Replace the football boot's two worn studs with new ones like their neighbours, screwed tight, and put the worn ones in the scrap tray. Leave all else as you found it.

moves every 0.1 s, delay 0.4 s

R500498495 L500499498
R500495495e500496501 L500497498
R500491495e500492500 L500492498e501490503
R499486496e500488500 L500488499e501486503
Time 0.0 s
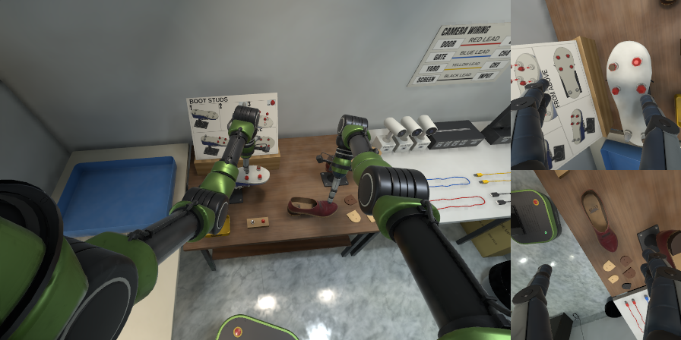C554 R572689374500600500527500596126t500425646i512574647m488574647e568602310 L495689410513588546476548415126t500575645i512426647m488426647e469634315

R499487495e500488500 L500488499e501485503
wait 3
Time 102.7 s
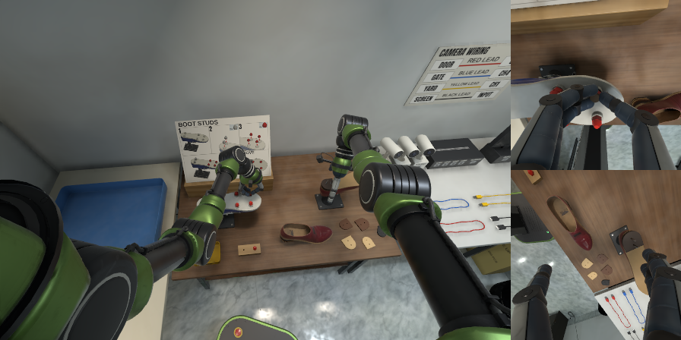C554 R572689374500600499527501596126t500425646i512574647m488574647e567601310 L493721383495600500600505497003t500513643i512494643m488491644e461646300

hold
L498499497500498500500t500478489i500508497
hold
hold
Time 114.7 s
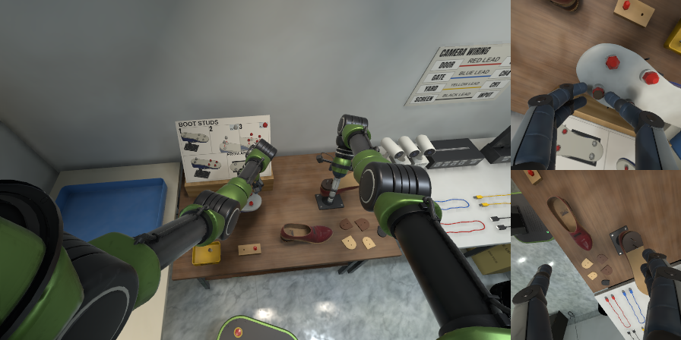C554 R572689374500600499527501596126t500425646i512574647m488574647e568600311 L494719383506600502408506461025t500521645i512480646m488480647e475636310

L498501498503575501500
L498502498503573500500
L498502499502569500500
L498501501503552499500
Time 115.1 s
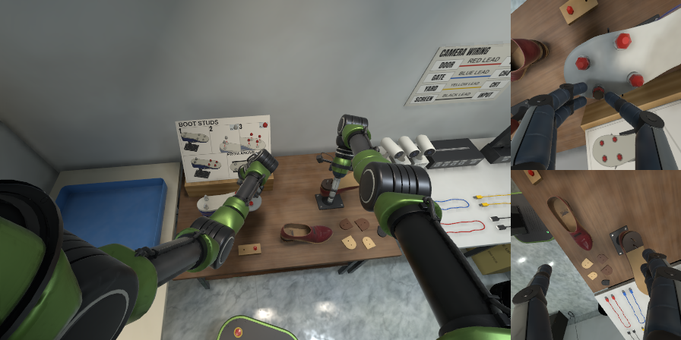C554 R572689374500600499527501596126t500425646i512574647m488574647e568600311 L494719382505600497410506543025t500521645i512480646m488480647e471646297

L499500502503530499500
hold
hold
hold
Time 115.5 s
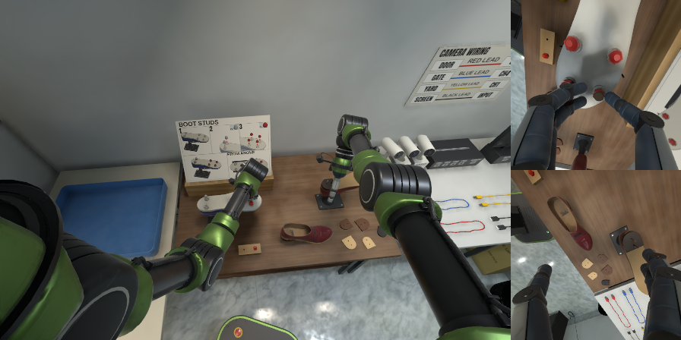C554 R572689374500600499527501596126t500425646i512574647m488574647e568600311 L494720382500600495481505598025t500521645i512480646m488480647e465652287

hold
L500500498500501500500t500496500i500504500m500505500
hold
L500500498499502500500t500496500i500504500m500505500
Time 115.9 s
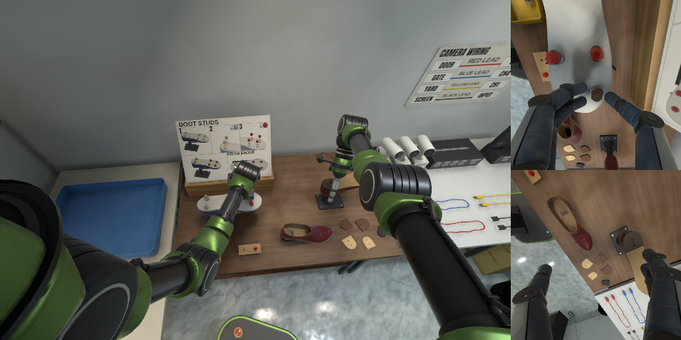C554 R573689374500600499527501596126t500425646i512574647m488574647e568600311 L493720383500600498507502600025t500521645i512480646m488480647e463653285

Lt500496500i500504500m500505500
L500500499t500501500i500504500m500505500
L500501498i500504500m500505500
Li500504500m500505500
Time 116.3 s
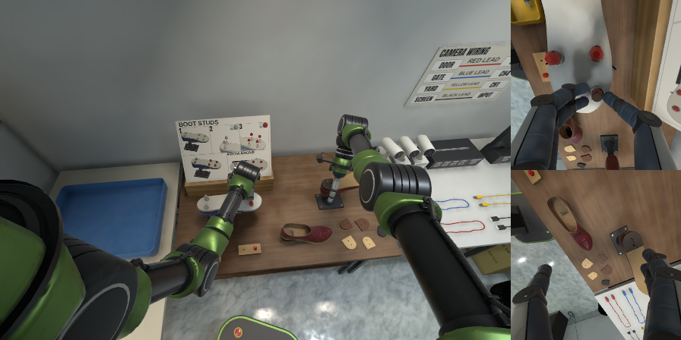C554 R573689374500600499527501596126t500425646i512574647m488574647e568600311 L493720383500600498508502600018t500518645i512483646m488484647e463653285

L500500499501497500500i500504500m500505500
L500499499500480500500i500504500m500505500
L501499499500460500500i500504500m500501499
L501499500500443500500i500504500m500500499
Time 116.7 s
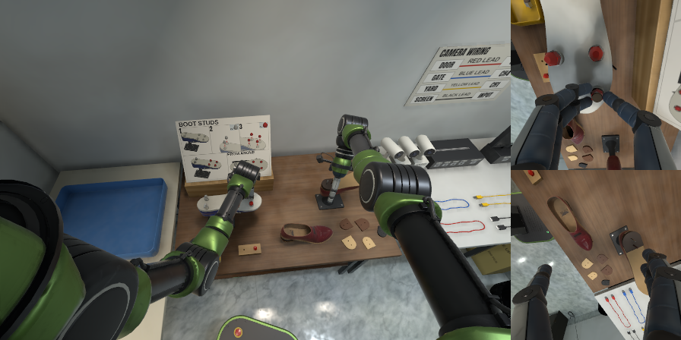C554 R572689374500600499527501596126t500425646i512574647m488574647e568600311 L493720382500600497509503600014t500519645i512487646m488489647e463653285

L501499501500432500500i500504500
L500499501500427500500t500498500i500500499m500501500
L500498501500425500500t500493497i500503498m500505498
L500498500500425500500t500488496i500506497m500509497
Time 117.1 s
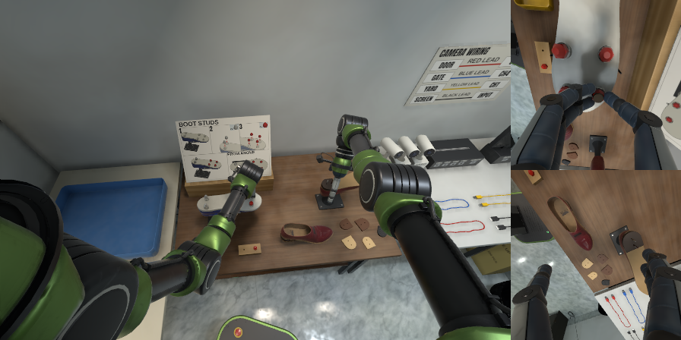C554 R573689374500600499527501596126t500425646i512574647m488574647e568600311 L494721382501600496483504598011t500520645i512492646m488492647e464652286

L500498500499425500500t500488495i500508497m500510496
L500497500499424500500t500489496m500510496
L499498500499424500500
L499498500499424500500
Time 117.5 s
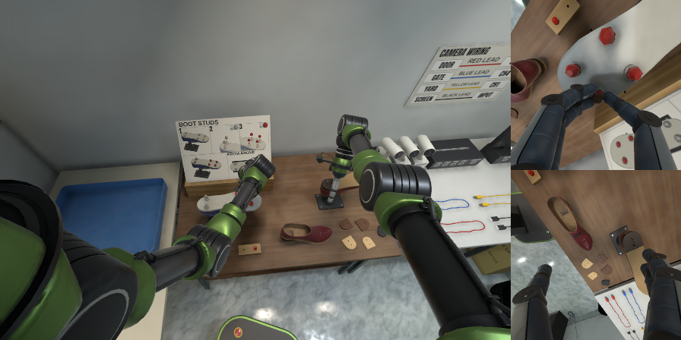C554 R572689374500600499527501596126t500425646i512574647m488574647e568600311 L494721382505600498417505556009t500518645i512493646m488492646e470647295

L498498500499425500500
L498497500499425500500
L498497500499424500500i500504498m500511495
L497497500499423500500i500501499m500512494
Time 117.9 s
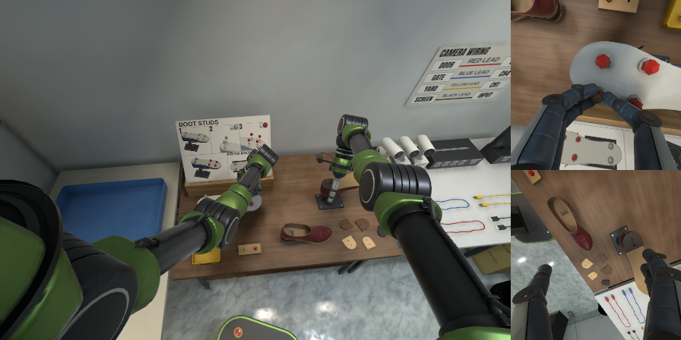C554 R572689374500600499527501596126t500425646i512574647m488574647e568600311 L494721383506600502403506475007t500518644i512494646m488493646e475638308

L497497499499423500500
L497497499499424499500i500497501m500513494
L497497498499424498500
L498497498500424498500
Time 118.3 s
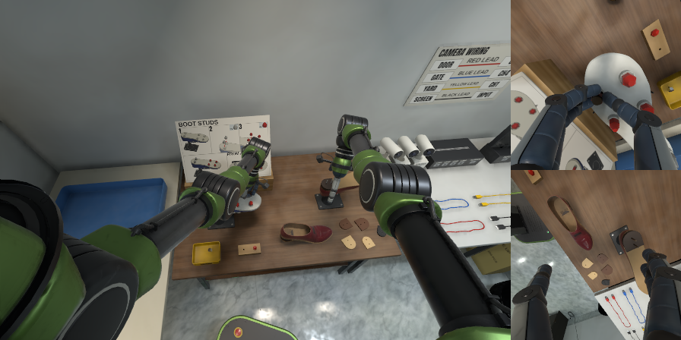C554 R572689374500600499527501596126t500425646i512574647m488574647e567600311 L494721383502600506454506411005t500517644i512499644m488492647e475626321

L498497497500424498500
L498497497500424498500
L498498497500424497500
L498498497500424497500
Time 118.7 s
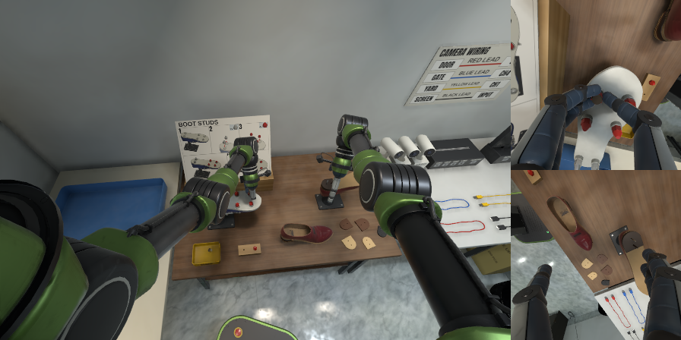C554 R572689374500600499527501596126t500425646i512574647m488574647e568600310 L494721383497600505537506407005t500517644i512498644m488492646e469630319

L498498496500424496500
L499498496501424496500
L500498496502424497500
L501498496502441497500
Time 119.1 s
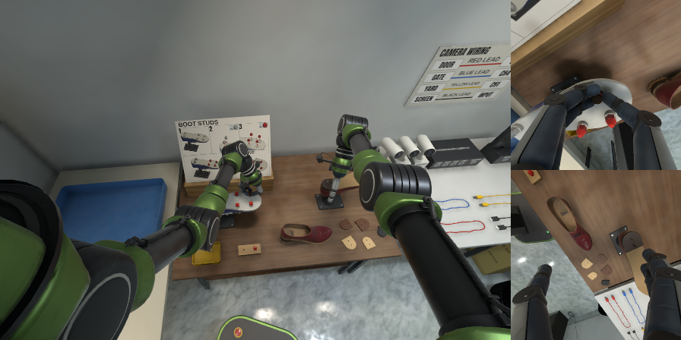C554 R572689374500600499527501596126t500425646i512574647m488574647e568600310 L493721383494600502594506466005t500517644i512498644m488492647e463641306

L501498497502464497500
L501498497502484498500
hold
Lt500489496i500498501m500514493
